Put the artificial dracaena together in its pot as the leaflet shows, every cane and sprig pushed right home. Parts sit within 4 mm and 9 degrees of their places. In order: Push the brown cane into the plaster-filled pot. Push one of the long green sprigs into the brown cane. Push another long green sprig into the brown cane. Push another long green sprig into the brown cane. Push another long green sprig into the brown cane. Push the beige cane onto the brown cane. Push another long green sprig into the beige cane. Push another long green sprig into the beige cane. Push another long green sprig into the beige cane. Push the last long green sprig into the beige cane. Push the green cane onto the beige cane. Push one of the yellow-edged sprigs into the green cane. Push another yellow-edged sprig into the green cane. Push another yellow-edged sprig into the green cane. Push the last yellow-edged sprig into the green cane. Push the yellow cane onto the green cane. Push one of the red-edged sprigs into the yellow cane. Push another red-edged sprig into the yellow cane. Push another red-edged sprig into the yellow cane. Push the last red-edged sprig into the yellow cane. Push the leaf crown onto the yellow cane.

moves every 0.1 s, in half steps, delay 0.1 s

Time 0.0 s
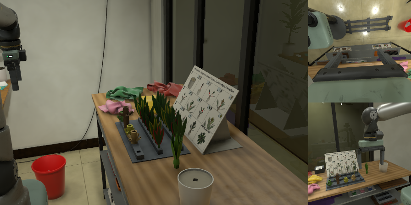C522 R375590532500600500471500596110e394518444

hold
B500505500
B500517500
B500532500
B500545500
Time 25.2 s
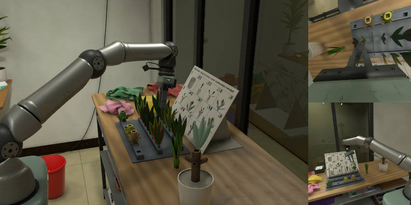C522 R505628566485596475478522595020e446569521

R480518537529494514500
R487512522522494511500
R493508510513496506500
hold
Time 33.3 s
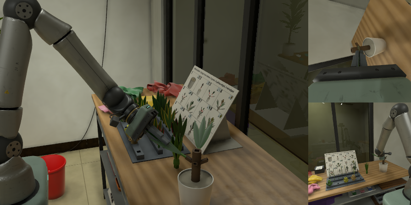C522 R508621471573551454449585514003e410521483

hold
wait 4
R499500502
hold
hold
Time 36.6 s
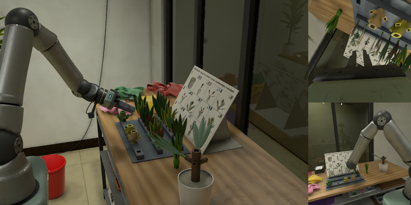C522 R477631566589544505470550581020e396535515

R486532605535496493500e485558562
R484530604535496493500
R484530604533496492500
R485528602533498492500
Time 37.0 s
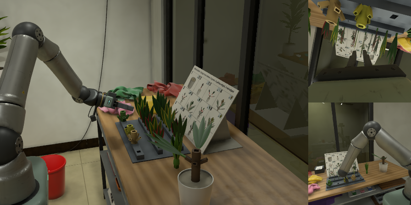C522 R474639590592536518471529591020e393548528

R486526600531498491500
R489522595529498492500
R496518581522498495500
R502514563518500495500
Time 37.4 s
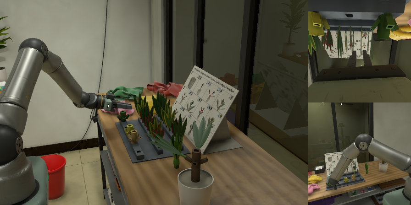C522 R471645612593525526471508595020e392564540

R508508542513500497500
R510506525505500498500
hold
R503502504
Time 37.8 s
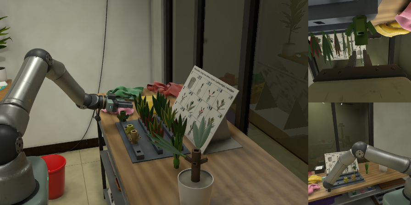C522 R472647622594521528472500596020e393573545

hold
hold
R506500501
R513502504
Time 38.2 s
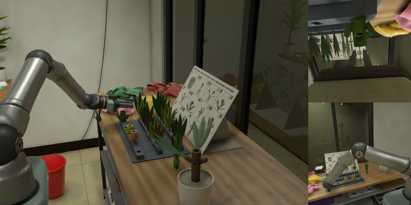C522 R472648623594521528472500596020e393573545

R526506506
R536508509
R541510511
R539508512
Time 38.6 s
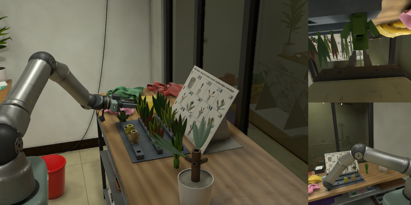C522 R477649624594521528472500596020e396576546

R527506509
R518504504
hold
hold
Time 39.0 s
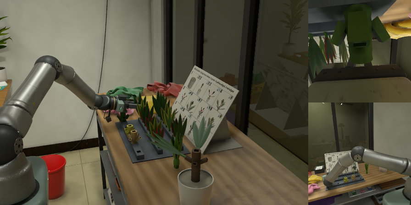C522 R484650626594521528472500596020e400579547

R500500500500500500480
hold
hold
hold
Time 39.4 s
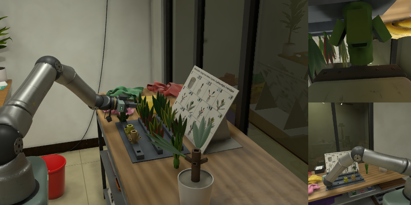C522 R484650626594521528472500596001e400579547

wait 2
R500490500
R500478500
R500464500502500501500
R498454499502500505500
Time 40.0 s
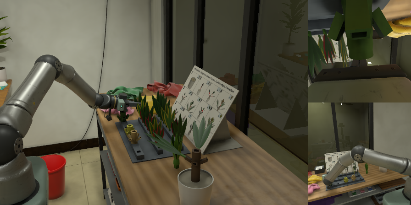C522 R484648626594521528472500596001e400578546

R497444496501502512500
R500436491503502517500
R500422482502504523500
R496412471500504527500
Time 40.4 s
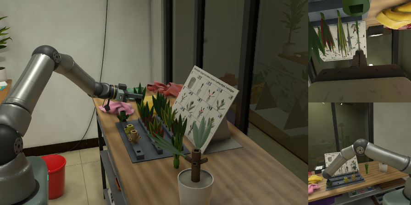C522 R484636625592528527473496596001e401567541

R496410458499504529500
R498416445499504529500
R502422434499506529500
R505430427497504528500
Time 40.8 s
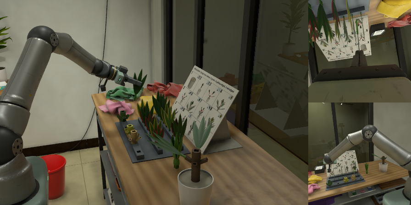C522 R483616616585546525477491597001e406547526

R509438419498502526500
R512446412500500527500
R517454408503498526500
R522462406504496524500
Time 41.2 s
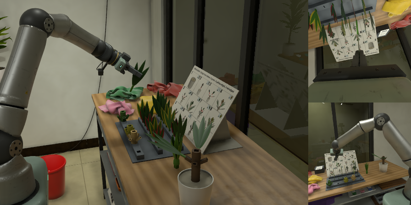C522 R484602599574563523480487597001e409532507

R523472404504496524500
R526478402505494522500
R531482402507492521500
R533486402508492520500
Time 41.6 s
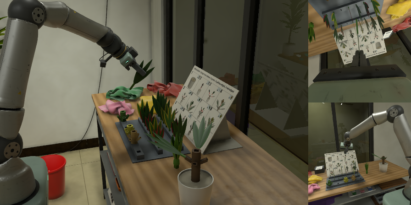C522 R490595577561574528479480596001e410523487

R535492406509492518500
R537496407512492517500
R540500406512490517500
R542502407513488515500
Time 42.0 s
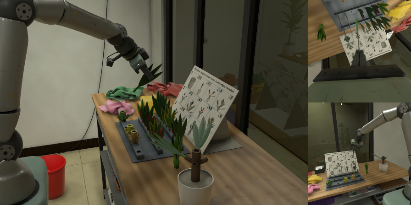C522 R497593556549579538477470593001e409519472

R544504408513488513500
R545508409514488512500
R548510412515488510500
R550510413518488509500
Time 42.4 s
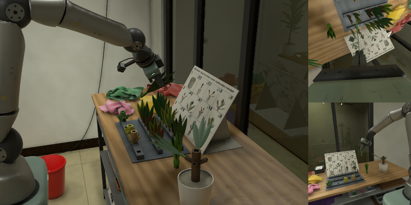C522 R507594535537579550473458587001e411518464

R552512414518488509500
R553516415519488507500
R555518416520488505500
R555518416520490505500
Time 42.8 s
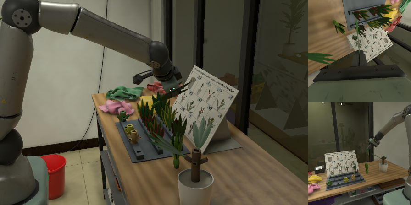C522 R519597517527573563469445577001e421521457

R556518418521490504500
R557520421521488502500
R560522420521488502500
R561522421522490500500
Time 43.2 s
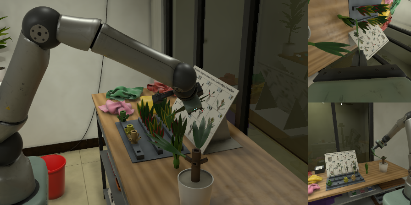C522 R531600498519563576464433565001e437529447

R562524424525492499500
R563524426526492497500
R565526427527490495500
R564528429529490495500
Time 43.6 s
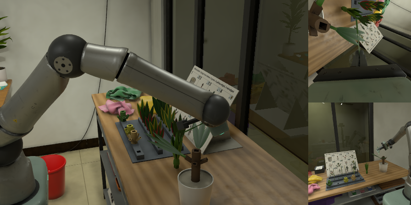C522 R545606481513547587460422548001e453544434

R562530433530492493500
R557528439530494493500
R543526454530496493500
R525524468526498493500
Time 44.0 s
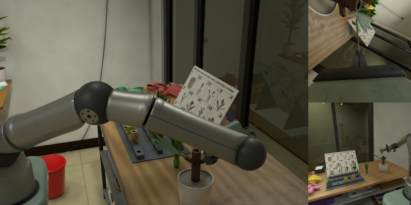C522 R559611466508526596453416527001e468570423

R504516487519500494500
R491514500511500496500
R487510505505500498500
R490506502
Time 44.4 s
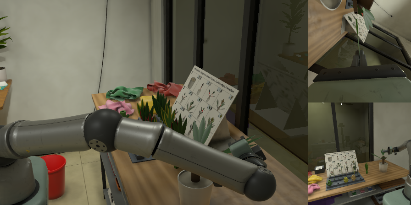C522 R561616462508512599449415514001e471581419

R496502500
hold
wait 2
R498502499
R495502497
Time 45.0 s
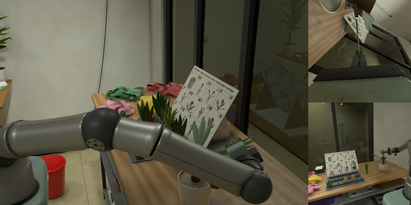C522 R559617462508511599449415514001e470580418

R492502498
R493504501
R492506503
R492504503
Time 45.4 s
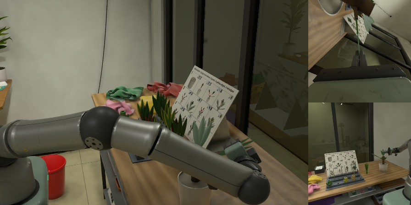C522 R558617462508511599449415514001e470579417

R492504503
R493506501
R493504501
R492504503
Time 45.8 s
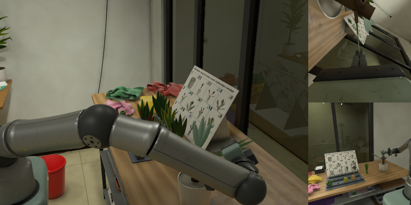C522 R556619463508511599449415514001e469578417

R492506503
R491506500
R493504501
hold
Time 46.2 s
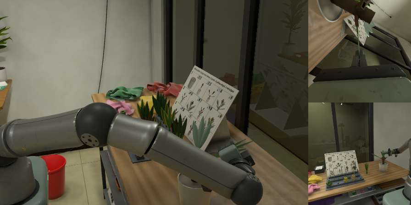C522 R554620463508511599449415514001e468576416

hold
R502502501500500500524
hold
R502500501
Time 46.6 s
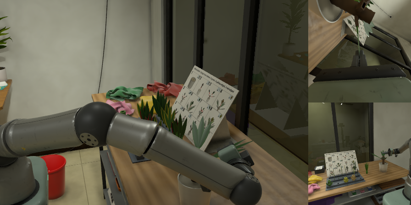C522 R554620463508511599449415513007e468576416

hold
hold
hold
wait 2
R499498488
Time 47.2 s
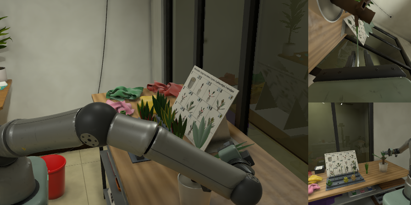C522 R555620463508511599449415514025e468576416

R498498477
R496496458
R495494446
R494494448499500502500
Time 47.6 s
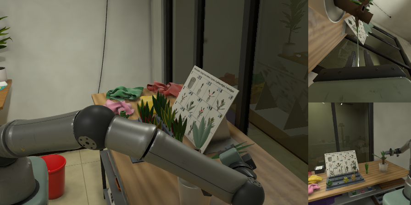C522 R554619456508511599449415514025e467577414

R494492463495500502500
R487484489487500503500
R480476513481502506500
R472470538474502507500
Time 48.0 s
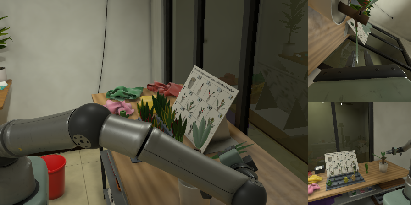C522 R552616451508518598451415519025e465575412

R469466558471502505494
R464466576466502505500
R465470585463504506500
R468474591463504506500
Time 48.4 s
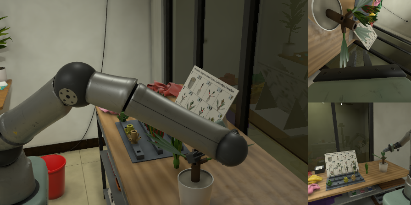C522 R545609464509540591455420540019e457554422

R469478594463502506500
R473484596466502505500
R474490597466504505500
R476496598463504506500
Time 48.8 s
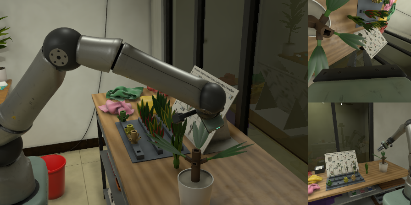C522 R538605485509563577460432561019e448538439

R478500598463502506500
R481504598464502505500
R483510597464504505500
R483516597466504505500
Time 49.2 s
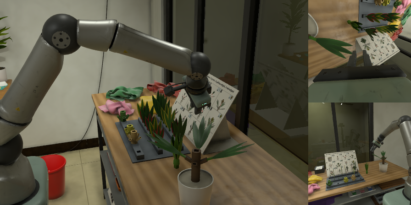C522 R533605507508582556464450579019e443532455

R485520598466504505500
R486524596466504505500
R486530596466502505500
R488536592467502504500
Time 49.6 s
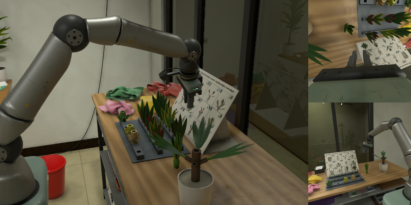C522 R530610528505594533468470590019e445535472

R487542589469504505500
R486548587471504504500
R488552579476502504500
R489550564480500504500
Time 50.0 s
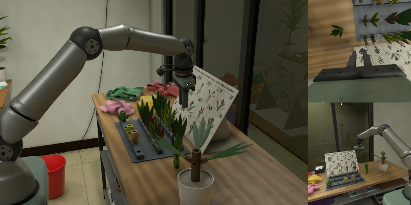C522 R527620548502599510471491595019e450546492

R490544547485500504500
R495534529492502503500
R496522516497502501500
R497510505
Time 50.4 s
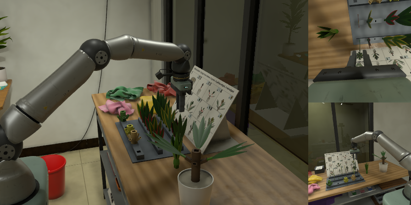C522 R525629557500600501472499596019e453557503

R498502504
hold
R500500500
R500502500
R500510500
R500524500
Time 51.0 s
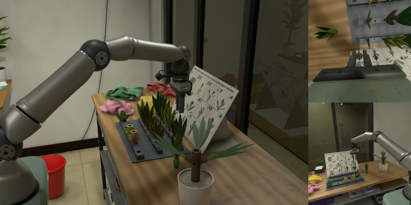C522 R525629558500600501472499596019e453558504

R500546500
R500564500
R500572500
R500568500
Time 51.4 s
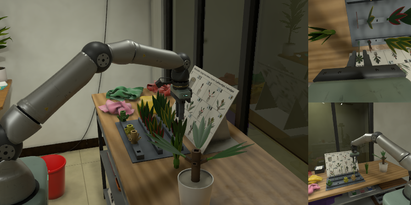C522 R525639558500600500472500596019e454560505

R500552500
R500532500
R500512500
R500504500
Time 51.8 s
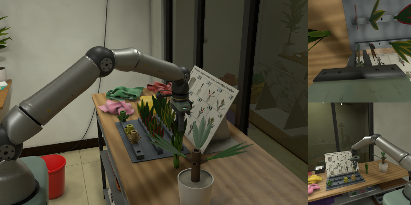C522 R525650558500600501472500596019e456563506

hold
R500500500500500500481
hold
hold
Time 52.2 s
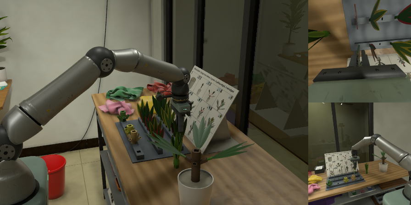C522 R525651558500600501472499596001e456564506

hold
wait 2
R500490500
R500476500
R500458500
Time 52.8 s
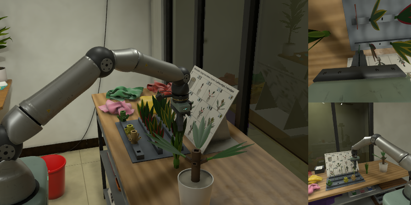C522 R525650558500600500472500596001e456563506

R498444495502500501500
R494432481510502503500
R491424464516506504500
R488424443523508503500
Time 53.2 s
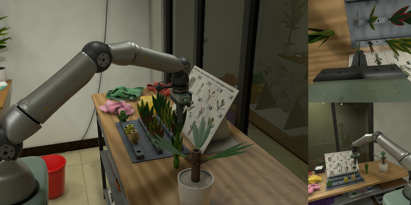C522 R524639556499600504473496596001e454557502

R484430429529508505500
R481436417531510504500
R483444413530512503500
R483452409530510503500
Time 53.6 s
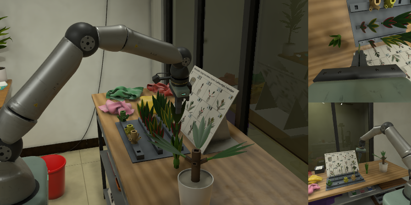C522 R521623541498597524479476595001e447540484

R484460405530510503500
R486466402529512505500
R487470400527510504500
R490476399528510503500
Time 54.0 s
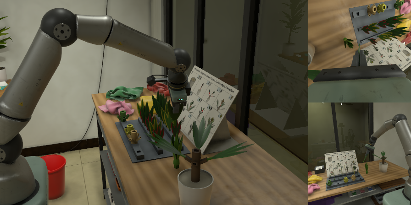C522 R517613520499589545489455589001e438529466

R493480396528510503500
R495484397525510503500
R496490395522510504500
R497494394521510502500
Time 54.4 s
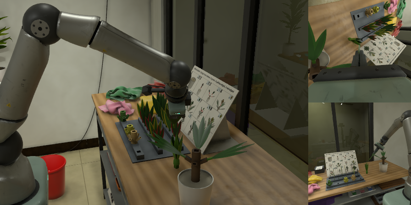C522 R516609497502578563496438578001e433526453

R501498394521512502500
R504502393521512504500
R506506394519510503500
R509510395517510502500
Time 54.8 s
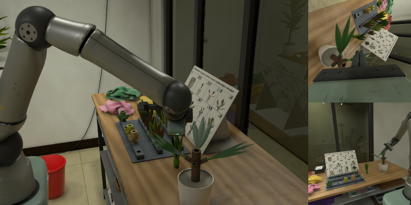C522 R516608474507567574504426567001e433527443

R512514394517510502500
R515518398515512501500
R518522404513512500500
R518524424509512500500
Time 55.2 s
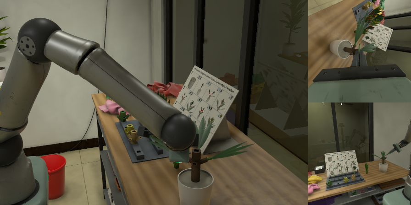C522 R519611450512557581510418556001e438533431

R519524444505512498500
R513518473502510496500
R510514498499508497500
R506512510
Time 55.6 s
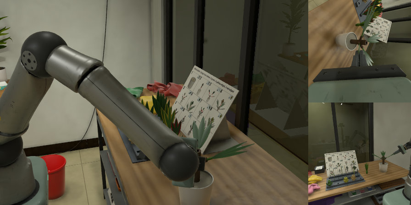C522 R522616438520553583513415551001e441538424

R505508509
hold
hold
R499500502
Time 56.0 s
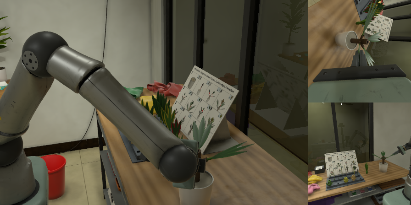C522 R523617439522553582514415551001e442538425

hold
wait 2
R499500502
R500500504
R501502507
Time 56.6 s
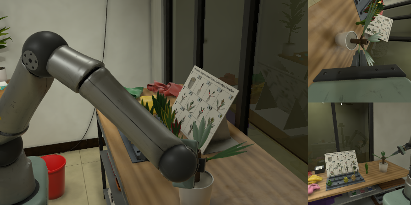C522 R523617440522553582514415551001e442538425

R502506510
R502506510
R503504508
R503504508
